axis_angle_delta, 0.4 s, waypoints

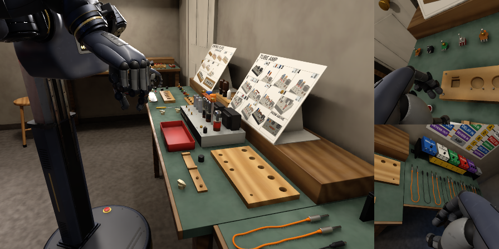R 461 -331 312, 0 0 -100, 100 0 0, 6, tips 15 32 124, 15 62 125, 6 43 74, -10 40 66, -21 39 60. L 13 793 63, 6 -4 -100, -48 -88 0, 37, tips 15 -20 125, 24 -72 125, 6 -72 125, -10 -40 66, -22 -39 59. Base. Camera 690 -723 450, -26 89 -38, 96 29 0

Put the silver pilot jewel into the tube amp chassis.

right position: 0.0 0.0 0.0; gripper: 0.6; thumb: 0.0 0.0 0.0; index: 0.0 0.0 0.0; middle: 0.0 0.0 0.0; ring: 0.0 0.0 0.0; little: 0.0 0.0 0.0
left position: -3.2 4.4 -2.0; rotation: 0.53 0.74 -0.41 4.3; gripper: 2.8; thumb: 0.0 -0.3 0.0; index: 0.0 0.3 0.0; middle: 0.0 0.3 0.0; ring: 0.0 0.0 0.1; little: 0.1 0.0 0.0
base: 0.0 0.0 0.0
